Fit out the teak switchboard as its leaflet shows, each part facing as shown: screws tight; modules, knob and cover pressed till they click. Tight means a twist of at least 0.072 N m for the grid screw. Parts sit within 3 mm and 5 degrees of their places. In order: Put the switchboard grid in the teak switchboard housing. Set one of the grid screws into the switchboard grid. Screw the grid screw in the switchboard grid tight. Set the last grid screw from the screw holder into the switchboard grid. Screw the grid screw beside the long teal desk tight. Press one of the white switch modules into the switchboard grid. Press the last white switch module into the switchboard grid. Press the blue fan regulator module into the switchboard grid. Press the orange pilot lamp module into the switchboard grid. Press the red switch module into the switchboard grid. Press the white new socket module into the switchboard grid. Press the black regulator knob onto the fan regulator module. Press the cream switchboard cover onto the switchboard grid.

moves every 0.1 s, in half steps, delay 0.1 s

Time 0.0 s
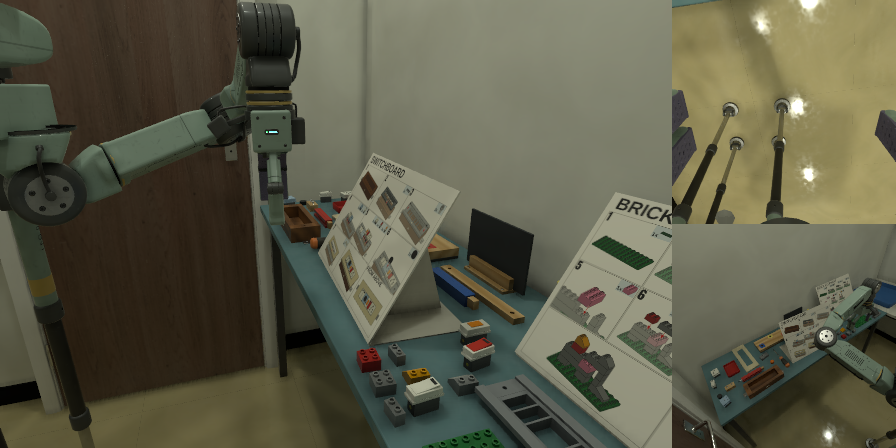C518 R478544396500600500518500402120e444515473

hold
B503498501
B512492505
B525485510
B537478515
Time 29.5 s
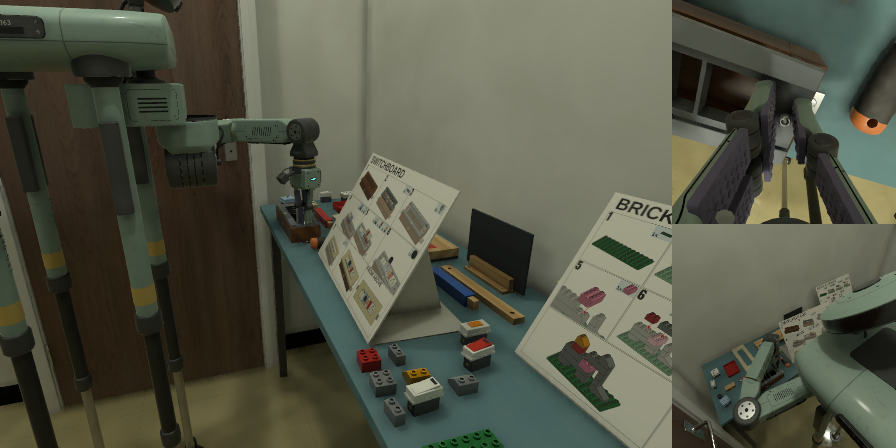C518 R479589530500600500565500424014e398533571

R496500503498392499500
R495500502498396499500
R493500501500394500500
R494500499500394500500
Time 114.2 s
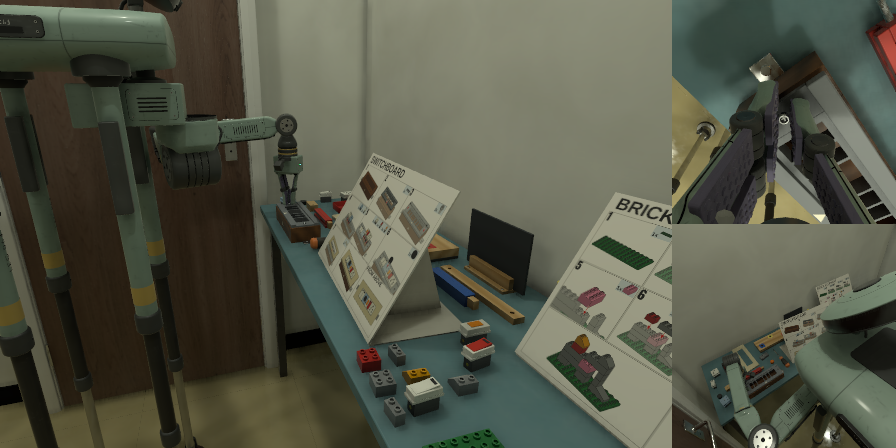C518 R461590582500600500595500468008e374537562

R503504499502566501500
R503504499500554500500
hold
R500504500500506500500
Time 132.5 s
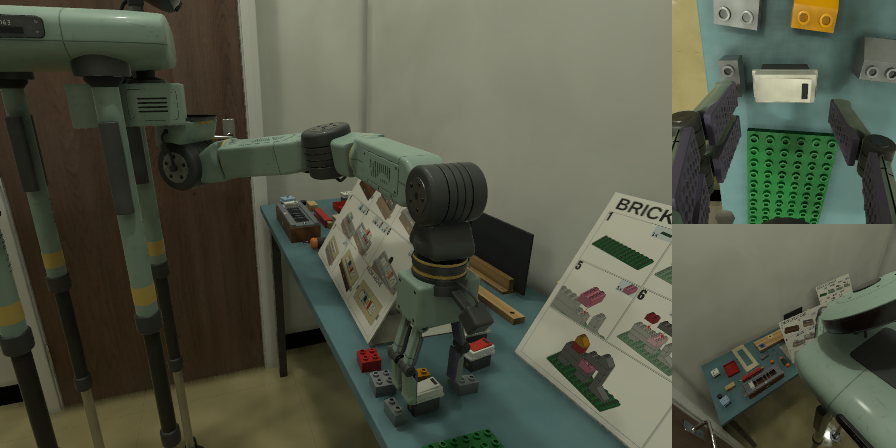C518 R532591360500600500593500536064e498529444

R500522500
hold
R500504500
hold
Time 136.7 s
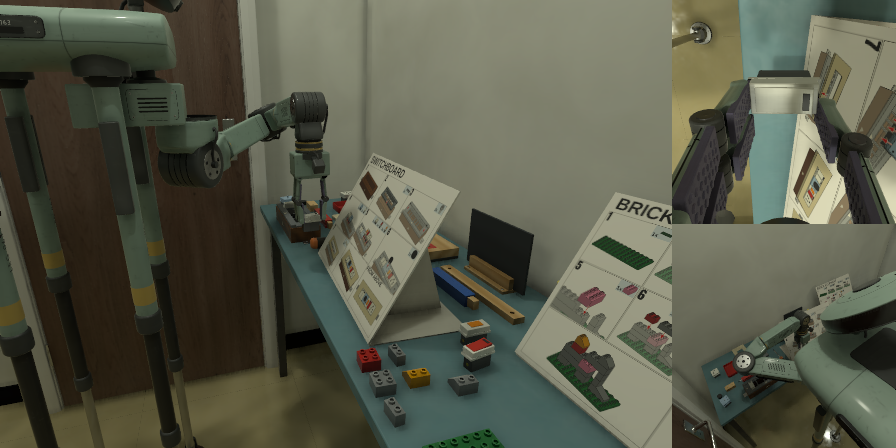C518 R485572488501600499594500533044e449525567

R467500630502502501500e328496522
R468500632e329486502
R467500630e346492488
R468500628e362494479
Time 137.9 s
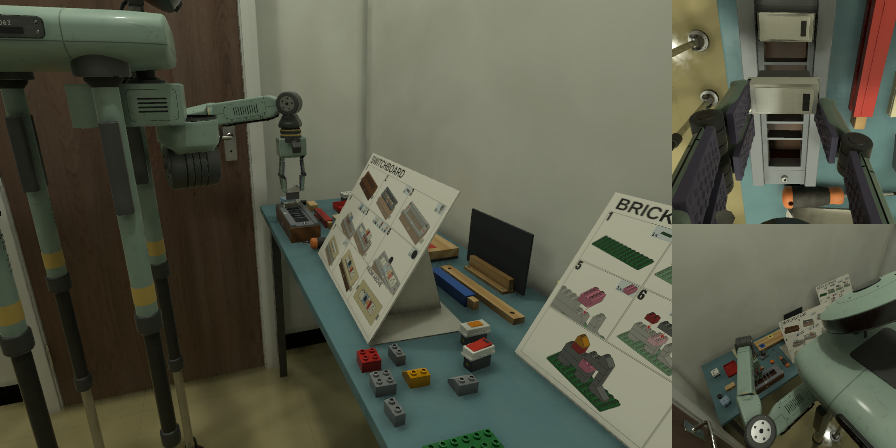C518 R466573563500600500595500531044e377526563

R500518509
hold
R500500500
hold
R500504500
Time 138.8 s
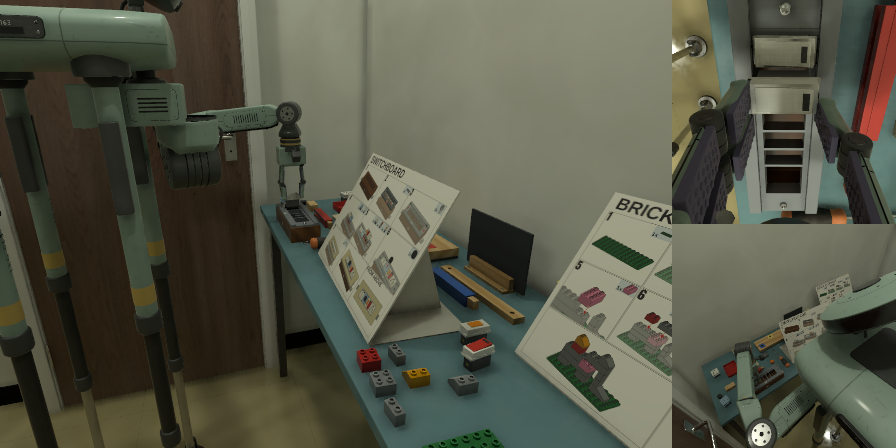C518 R466581565500600500595500531044e376530563

R500530500
R501530498
R500524500
R500518500
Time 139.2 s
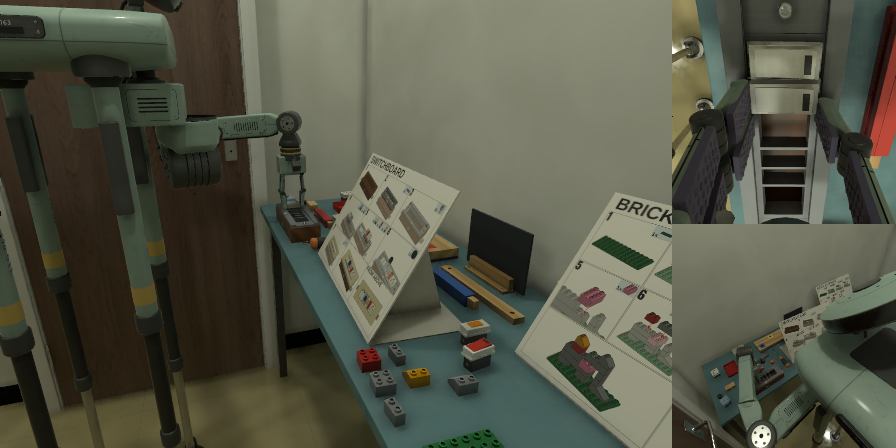C518 R466587565500600500595500531044e375533563

R500510500
hold
hold
R500504500
R500498500
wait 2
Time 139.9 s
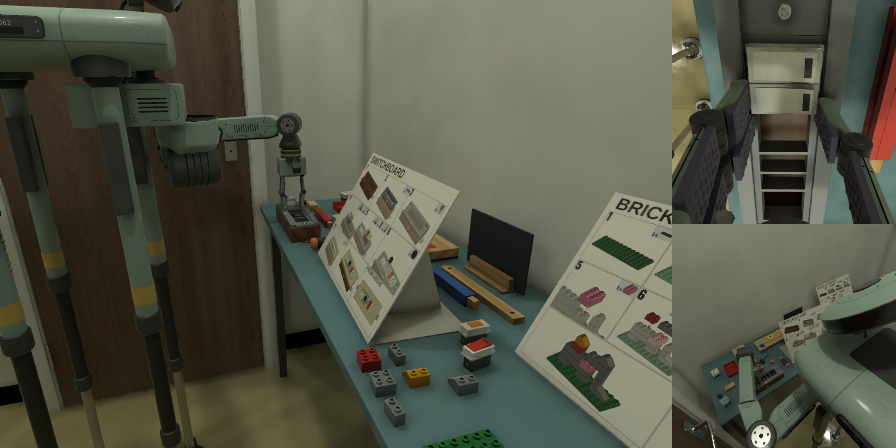C518 R466588565500600500595500531044e376534563

hold
hold
R500498500500500500515
R500498500500500500514
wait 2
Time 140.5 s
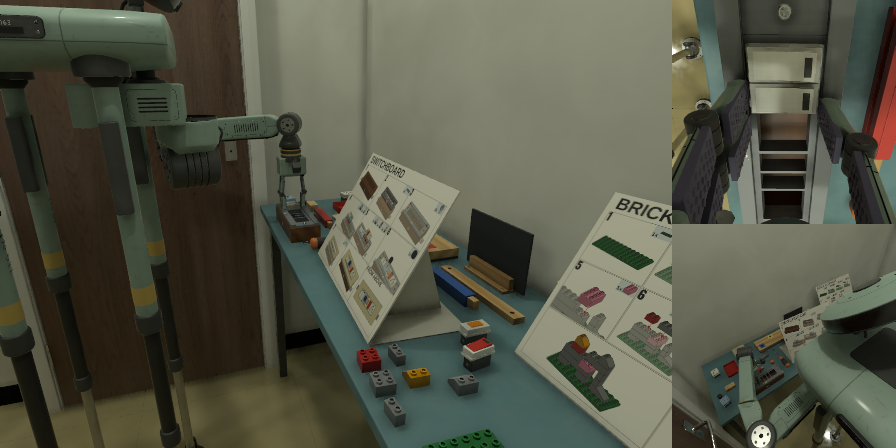C518 R466588565500600501595500531052e376534563

hold
hold
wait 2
R500478500
R497458505500500500506
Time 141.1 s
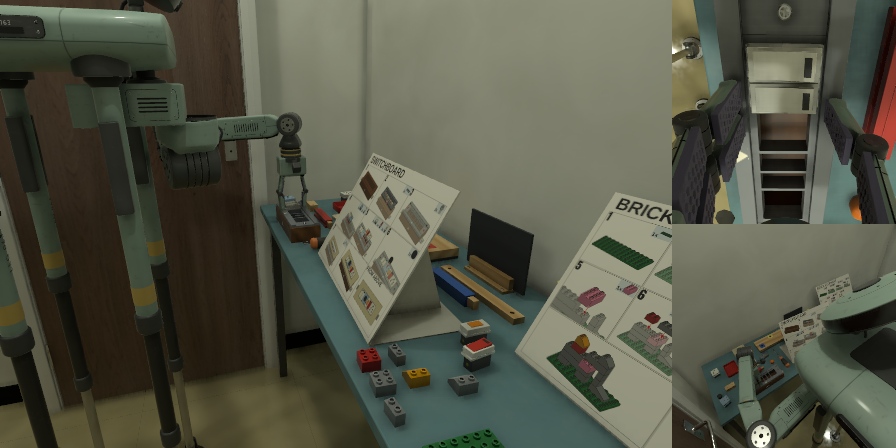C518 R466588565500600500595500531058e376534563

R491452534500498500500
R484462568500492500500
R479478600500488500500
R474492617500486500500
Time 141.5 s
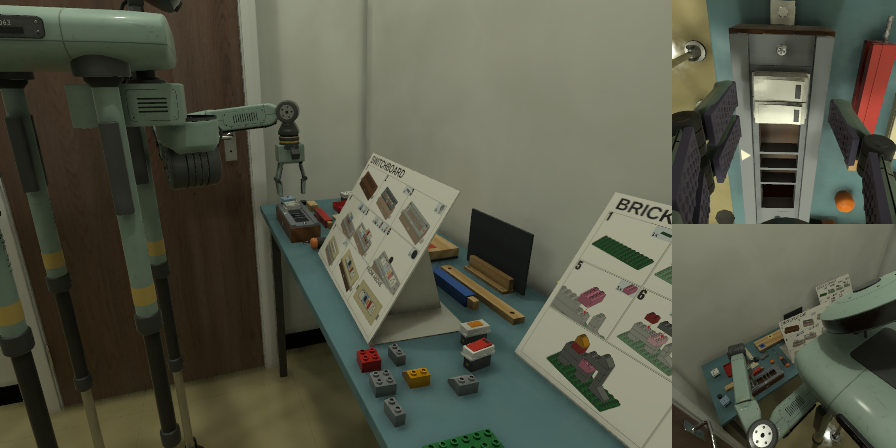C518 R464578575500600500594500535064e375530562

R472500625500486500500
R472502625500486500500
R476508614502488501500
R479516600502488501500
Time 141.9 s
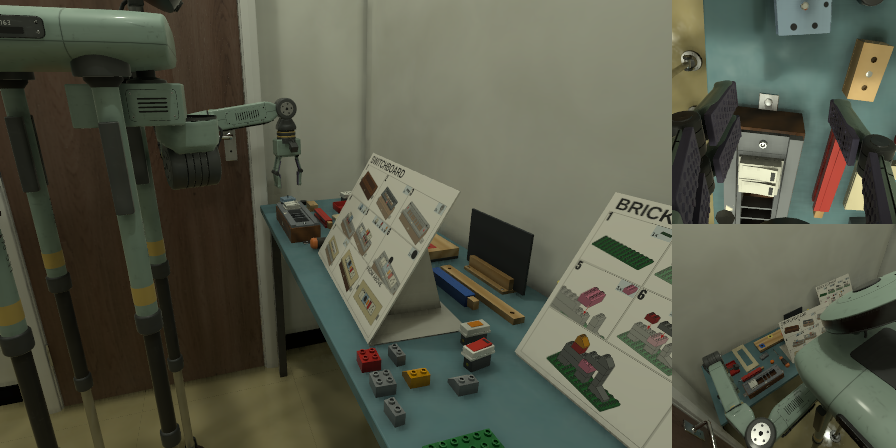C518 R458578601500600499590500544064e376530563

R486532569503492499500
R491546538503496499500
R496548516
R499540506502498501500
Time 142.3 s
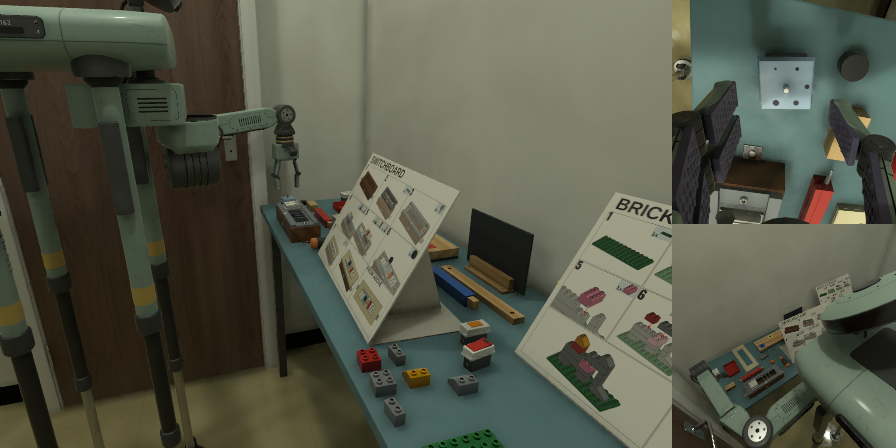C518 R455585613500600499588500548064e380533565

R502522501
R501508498
hold
hold
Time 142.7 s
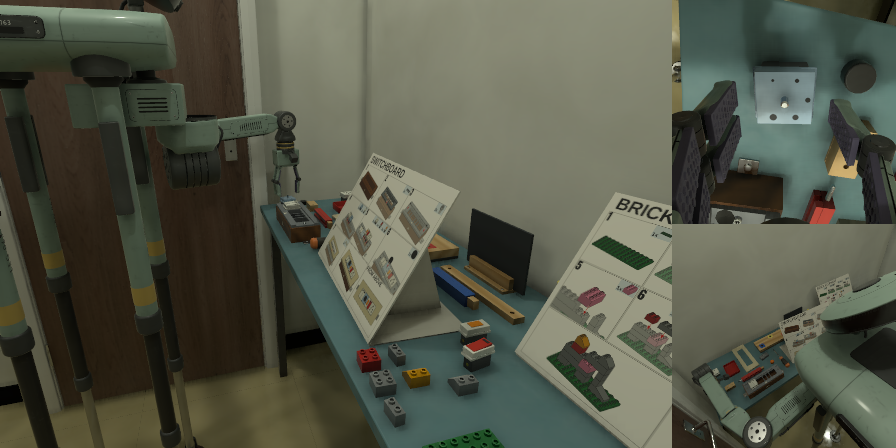C518 R455589614500600500587500549064e380536565

R500512500
R500524500
R500528500500502500500
R502522501
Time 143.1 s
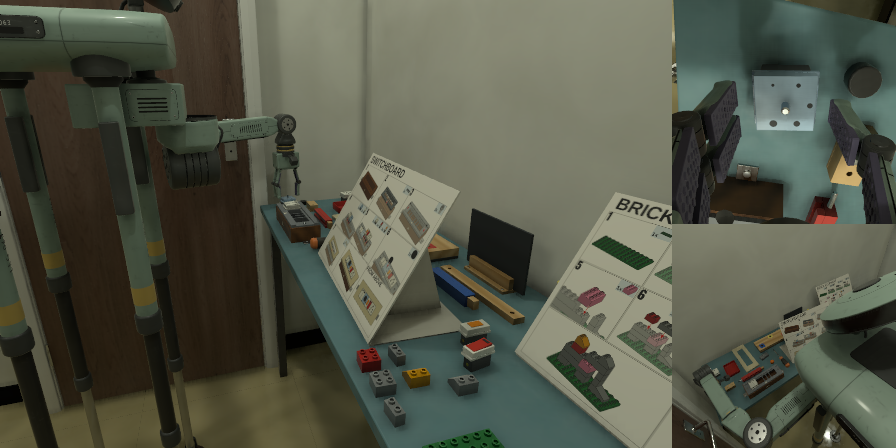C518 R455592614500600500587500549064e379537565

hold
R501504498
hold
R500500500500500500466
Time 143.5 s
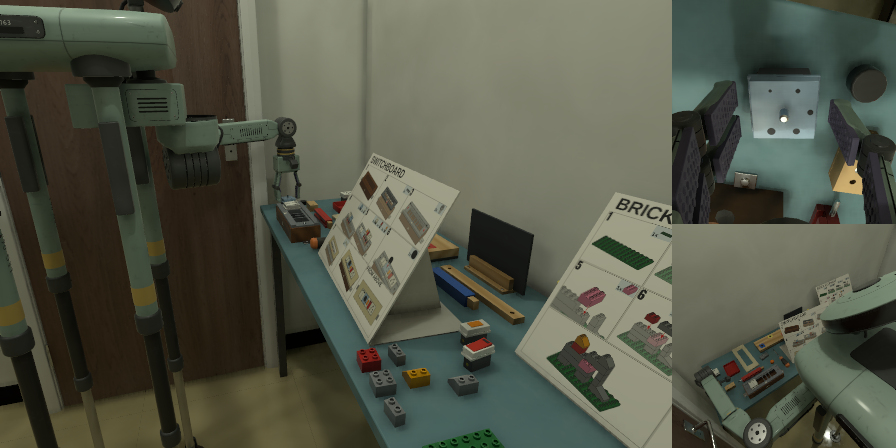C518 R456595614500600500588500548064e379538565

hold
R500500500
hold
hold
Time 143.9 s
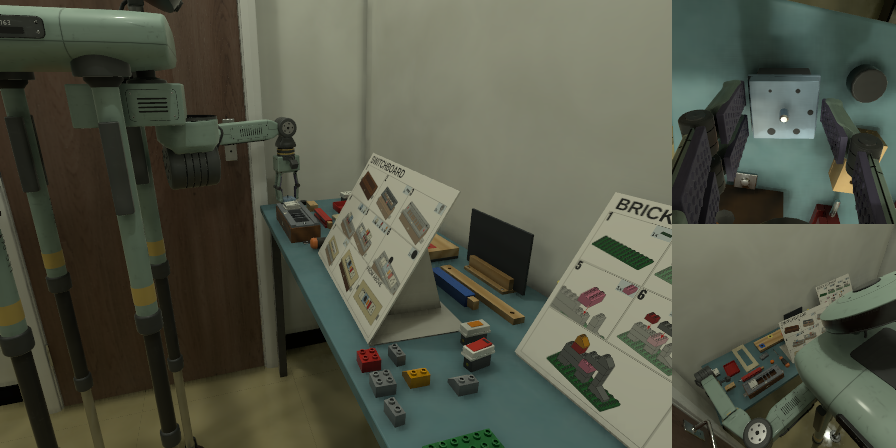C518 R456595614500600500588500548049e379538565

hold
hold
hold
hold
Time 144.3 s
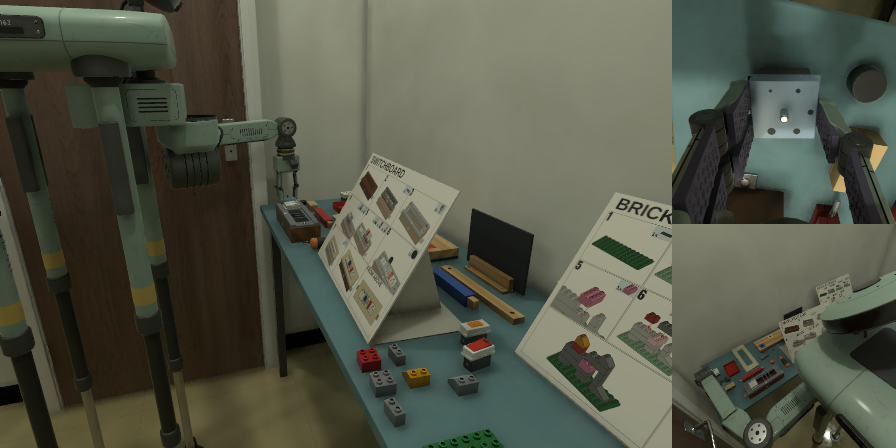C518 R456594614500600500588500548044e379538565

hold
R500482500
R500460500
R500432500
R501416494
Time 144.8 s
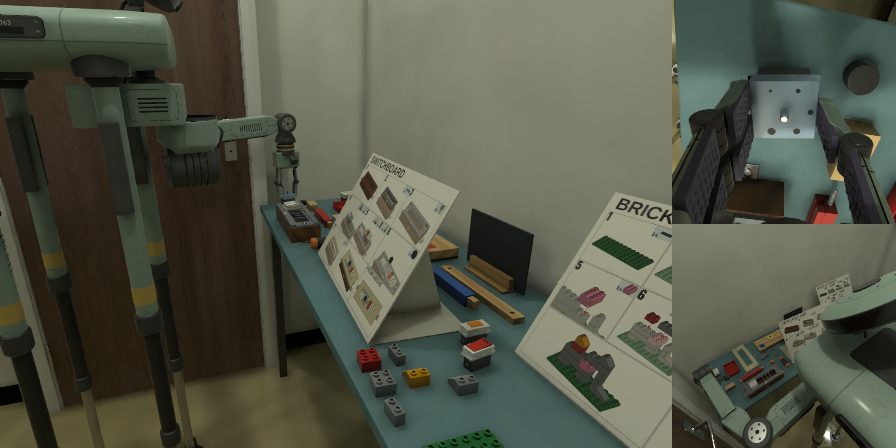C518 R455589613500600500588500548044e379536565

R507416470500502500500
R513432441500506500500
R519460413500510500500
R526484392500512500500
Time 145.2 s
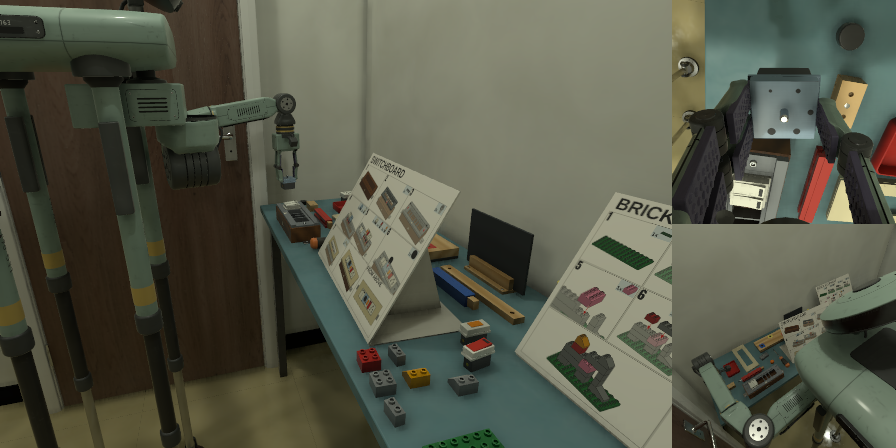C518 R457573605500600501589499546044e379528564

R527498381497512501500
R529500377497512501500
R528502379497512501500
R528502384498512499500
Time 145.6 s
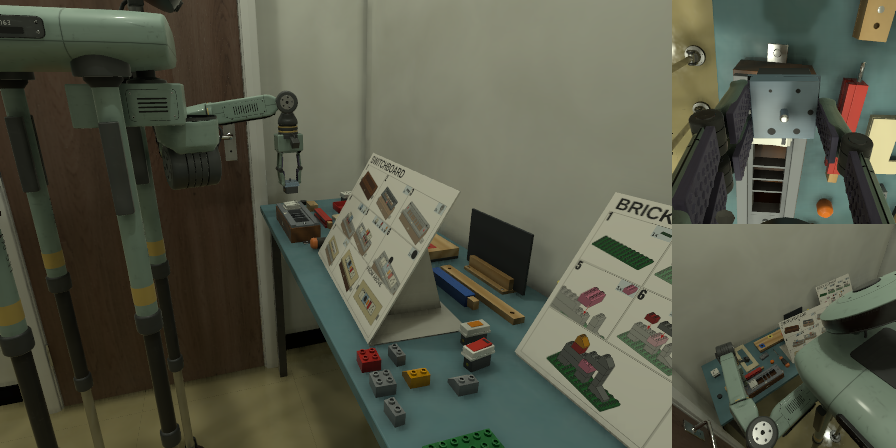C518 R463572580500600501593500538044e375526562

R525504398496510498500
R520508420496508500500
R513518450497506501500
R506524476
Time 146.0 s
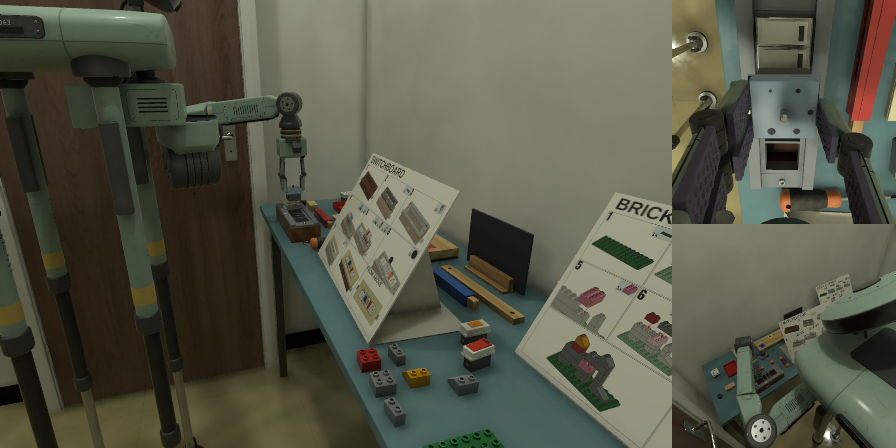C518 R467573561500600500595500531044e377525562

R501518494
hold
hold
hold
R500518500
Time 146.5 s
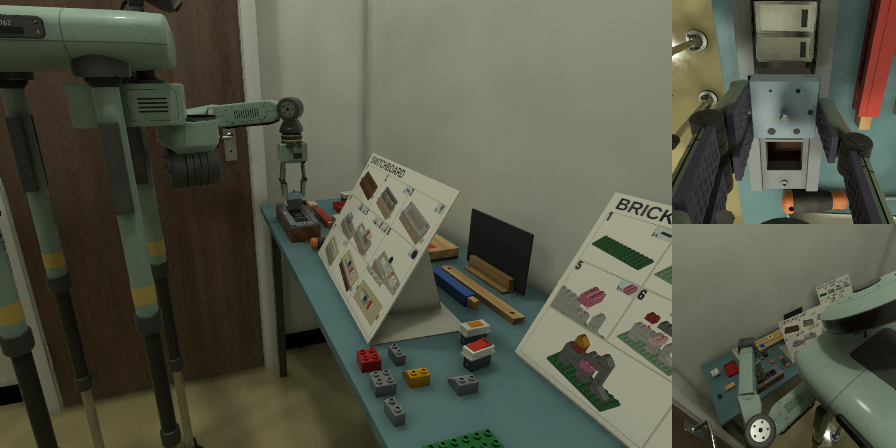C518 R467576559500600500595500531044e378526563

R502534501
R503538499
R501534498
R500530500
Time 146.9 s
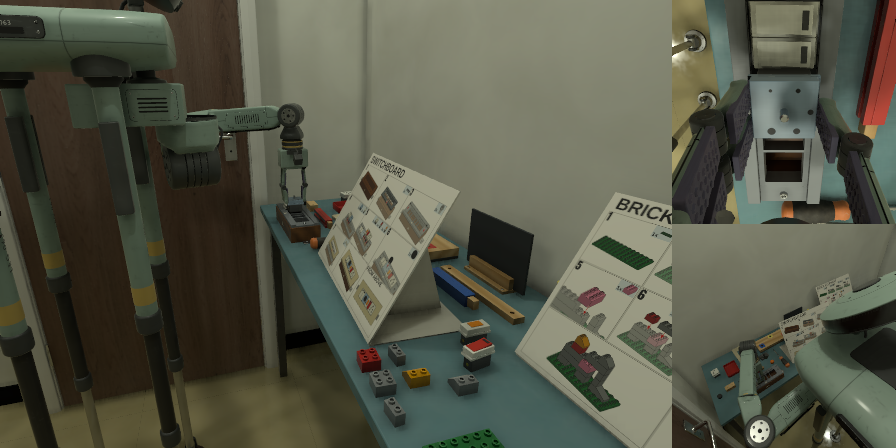C518 R468582559500600500595500531044e378529564

R500528500e496524503
R500524500
R500520500
hold
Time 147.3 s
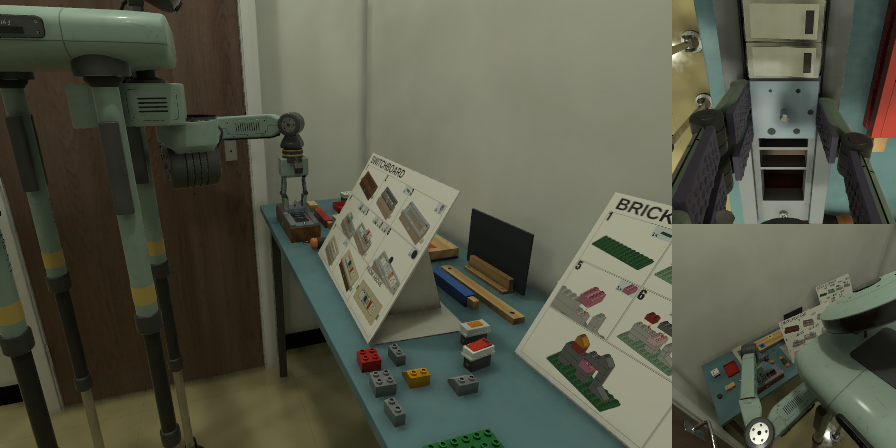C518 R468588559500600500595500531044e378533564

R500510500
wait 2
R500504500
R500498500
hold
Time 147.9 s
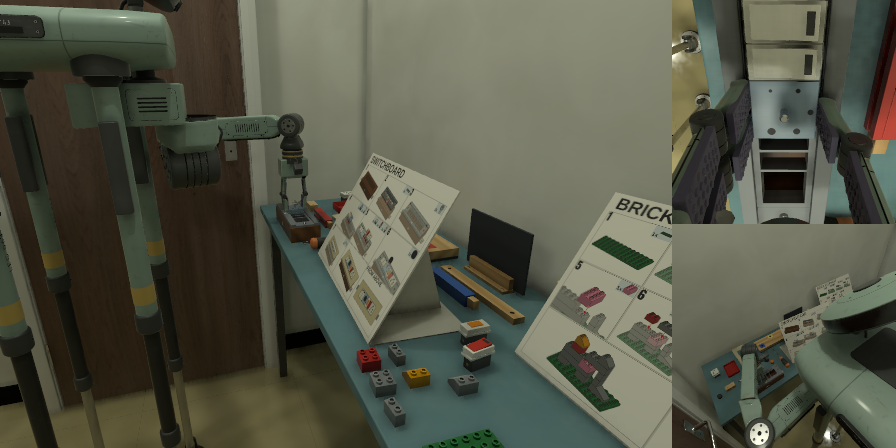C518 R467588559500600500595500531044e377533564

hold
hold
hold
R500498500500500500514
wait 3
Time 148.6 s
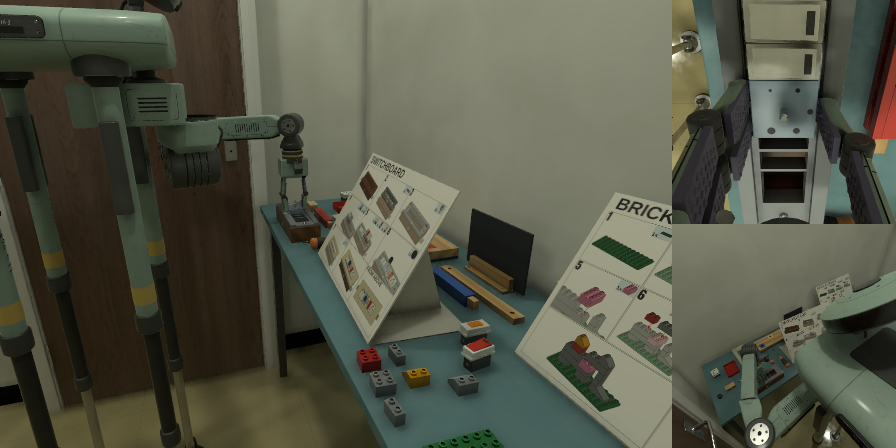C518 R467588559500600500595500531050e377533564

R500500500
hold
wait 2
R500488500
R500474500
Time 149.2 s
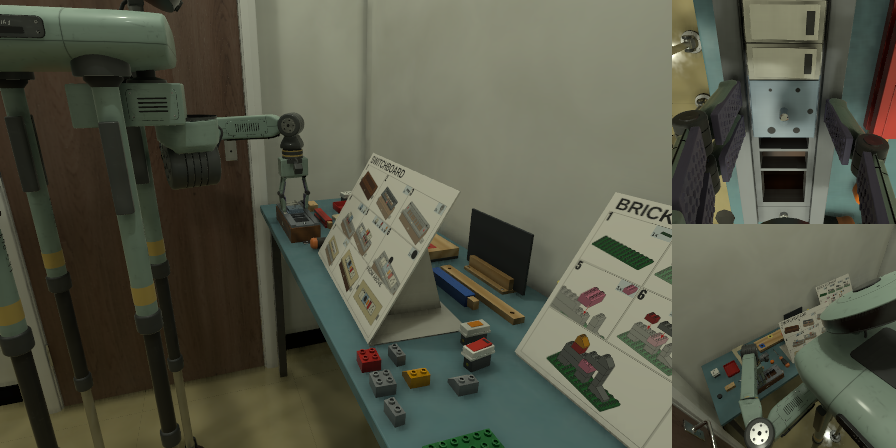C518 R467588559500600500595500531058e377533564

R500460500
R500456500
R500460500
R500474500
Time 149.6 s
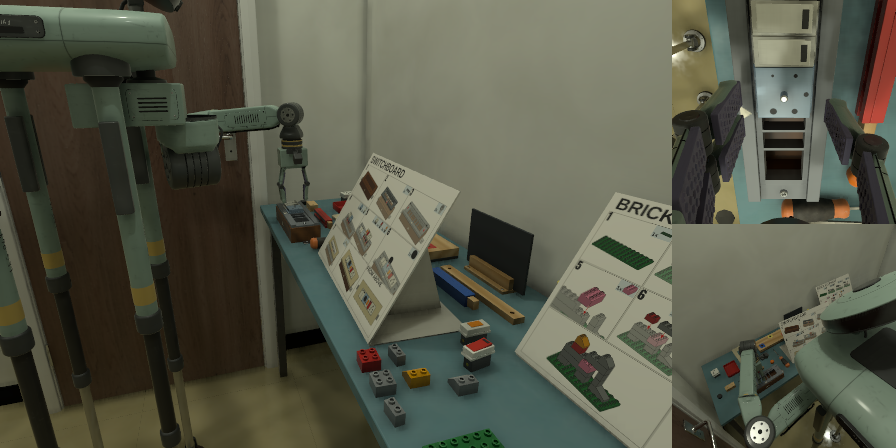C518 R467579559500600500595500531058e378529563

R500488500
R500496500
hold
hold
hold
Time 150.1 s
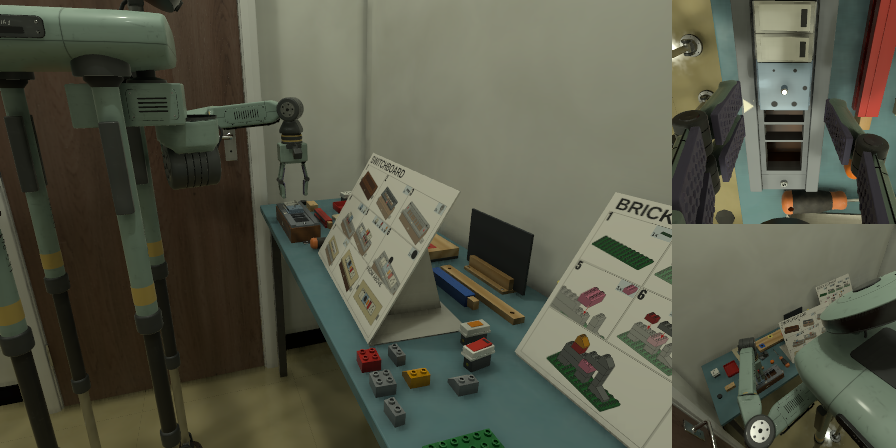C518 R467577559500600500595500531058e378527563

B498497500
B496493500
B492487500
B489482499
B486478499
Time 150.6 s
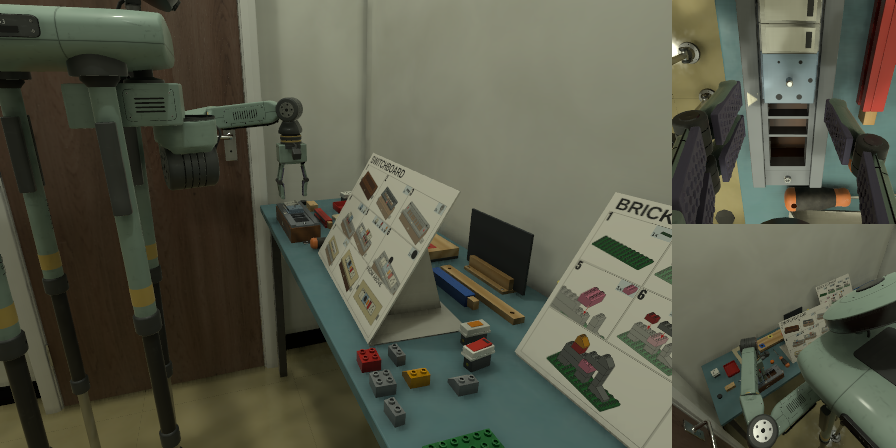C518 R467577556500600500595500531058e377527560

B483473499
B481469499
B478465499
B477463499
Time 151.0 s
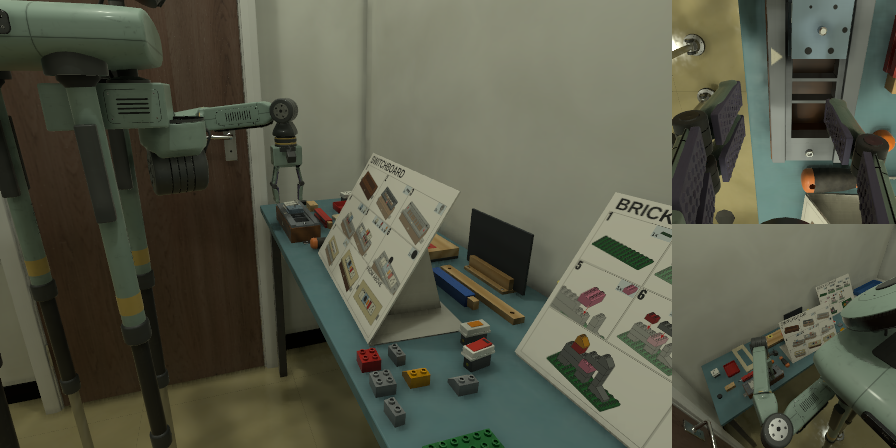C518 R464577544500600500595500531058e374527548

B475459499
B474458499
B473457499
B472456499
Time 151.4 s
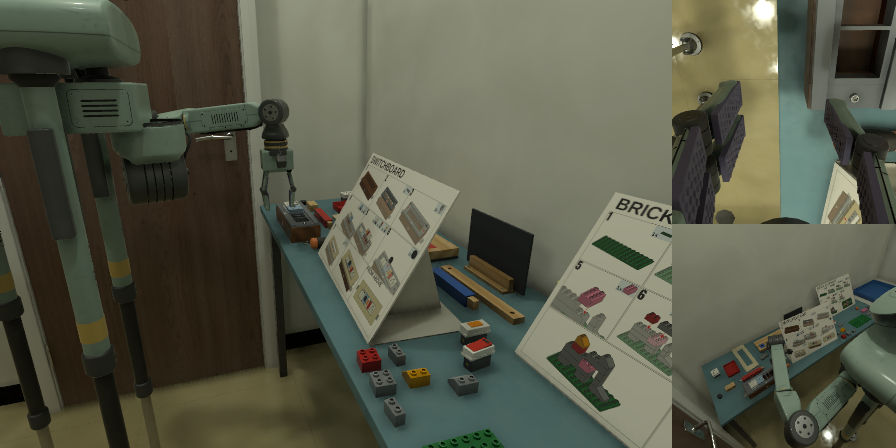C518 R460577524500600500595500530058e370527529

B472455499
B472456499
B474458499
R501502503 B474459499
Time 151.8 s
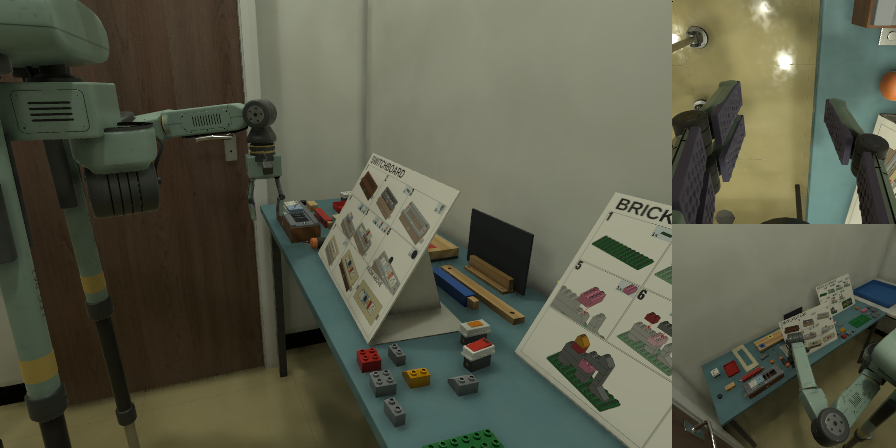C518 R454577502500600500595500530058e365527507

B476461499
B477463499
B480467499
B482472499
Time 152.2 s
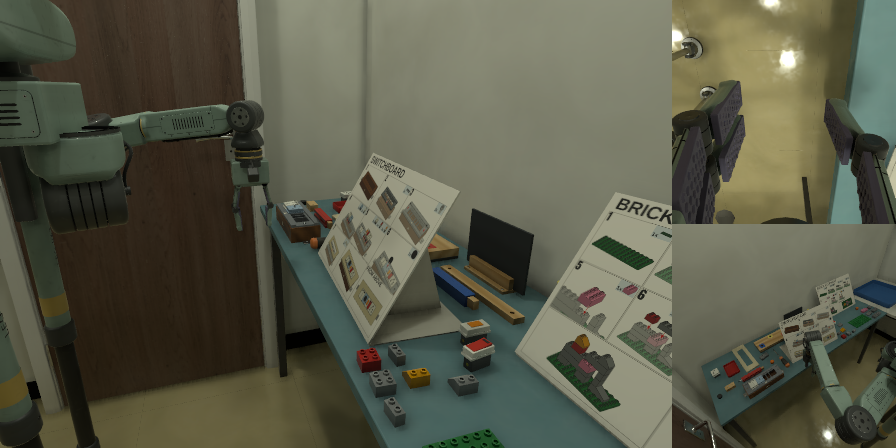C518 R450577483500600500595500530058e360527488

B485476499
B488480499
B491485500
B494491500
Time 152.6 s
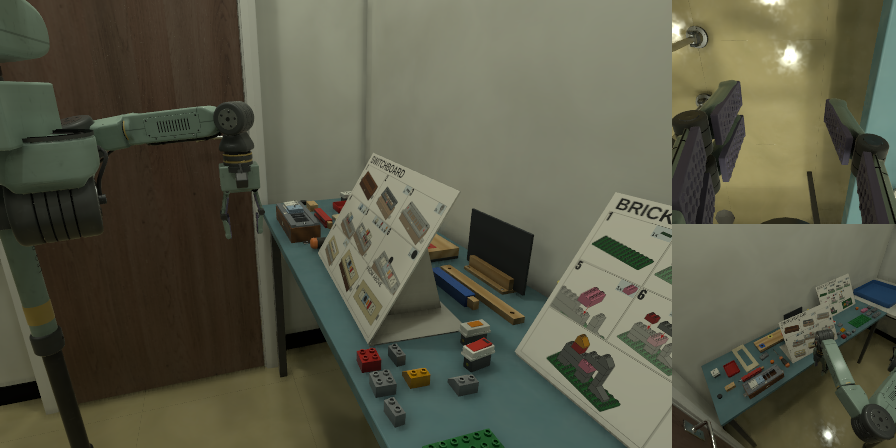C518 R447577471500600500596500529058e358527476

B497496500
hold
hold
R513500484502500501506
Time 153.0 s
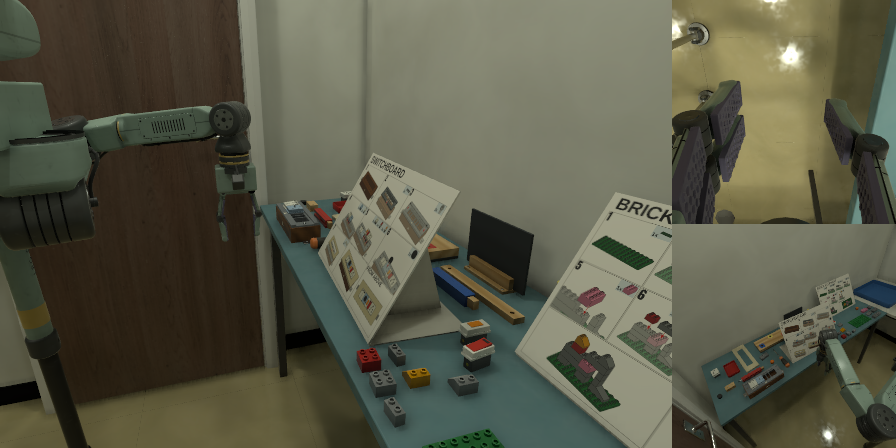C518 R446577468500600500596500529058e357527473

R526500462
R546502436504500502500
R563502417505500503500
R573502402508500502500
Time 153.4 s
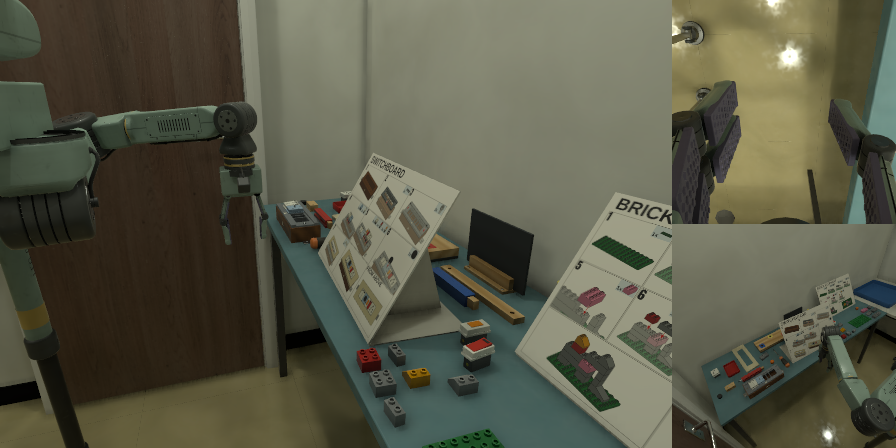C518 R452577461499600502596500529064e364525476

R576502395508498502500
R577502393508498502500
R577500393506500501500
R580500393506500501500
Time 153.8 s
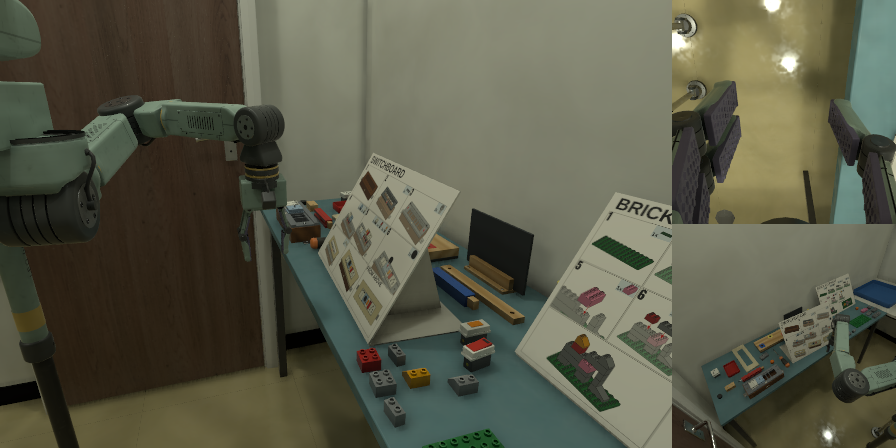C518 R467577439497600508595500530064e390516480

R579500394506500501500
R581502391506500501500
R578502392506500501500e652512450
R577502393506500501500e648526439
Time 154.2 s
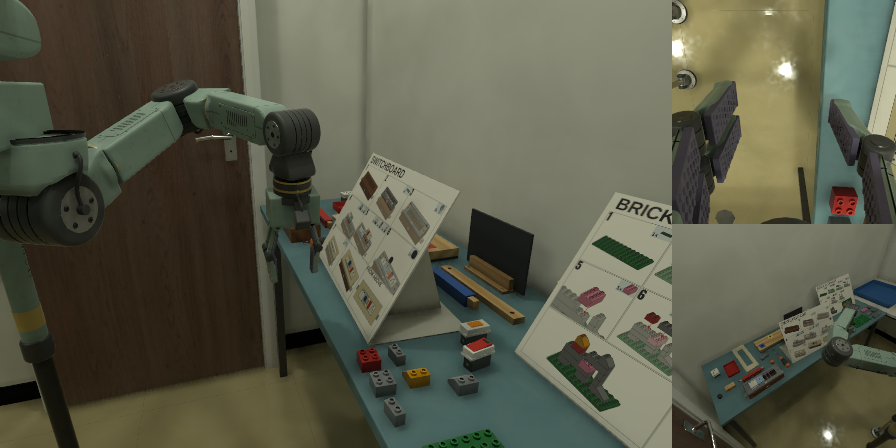C518 R483578417495599513595500530064e423509473

R581502395505500503500
R587500401506500501500
R596500410506500501500
R609502441504500500500
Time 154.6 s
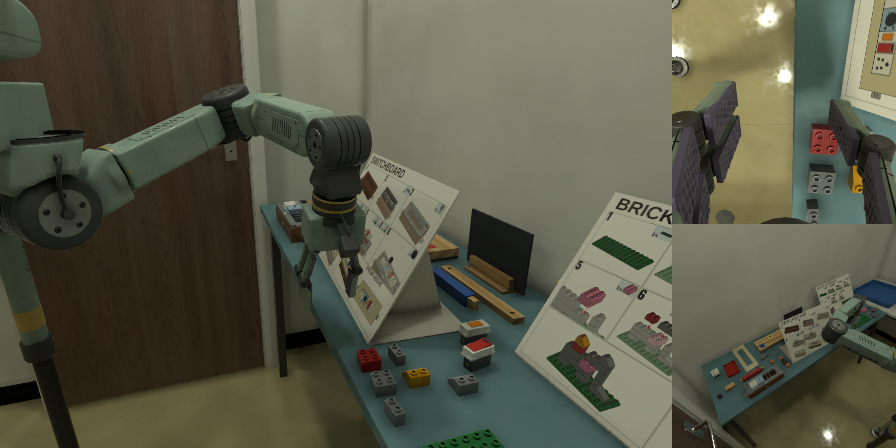C518 R500578394493598518595501531064e452512457

R623502475503500499500
R630502510e550508438
R629500533501500498500
R632500545
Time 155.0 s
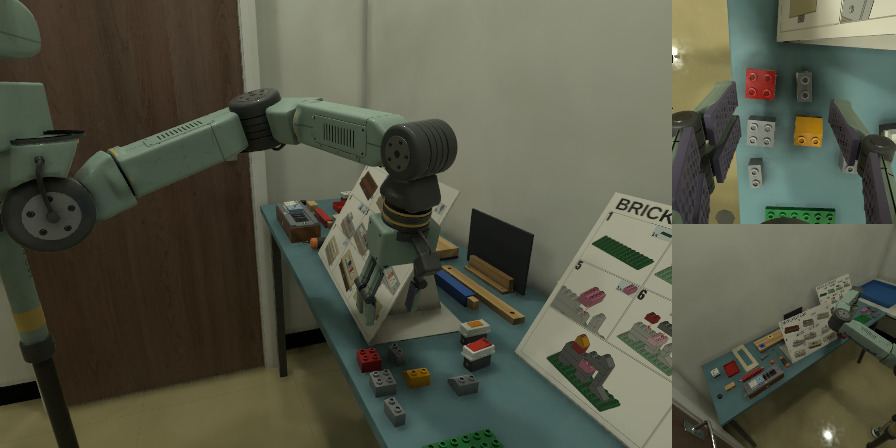C518 R524578387491597521595502531064e468514439

R628502548
R616508546
R597516539
R569532528
